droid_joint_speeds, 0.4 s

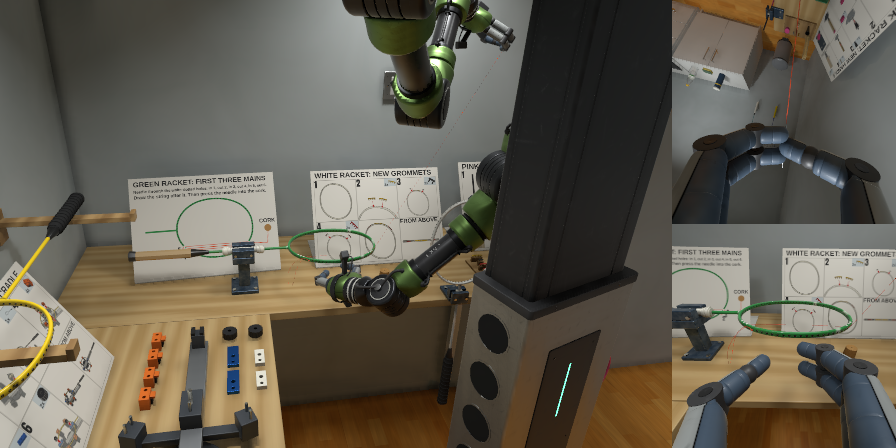R joints -71 11 38 -109 -49 -133, 417 99 910, 92 -30 -24, -28 -95 10, 29, tips 0 -24 145, 12 22 146, -12 22 146. L joints -50 47 88 11 -76 -116, 450 -412 1442, -29 -79 -54, 96 -26 -13, 0, tips 0 5 128, 12 -5 130, -12 -4 130. Torso joints 845. Base. Camera -555 660 1561, 79 -45 -42, -49 -87 3

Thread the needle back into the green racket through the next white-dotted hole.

[0.00, 0.00, 0.00, 0.00, 0.00, 0.00, 0.77, 0.000, 0.000, 0.000, 0.000, 0.000, 0.000, 0.000, 0.000, 0.000, -0.02, 0.06, -0.05, -0.01, -0.01, 0.01, 1.00, 0.000, 0.000, 0.000, 0.000, 0.000, 0.000, 0.000, 0.000, 0.000, 0.000, 0.000, 0.000, 0.000]
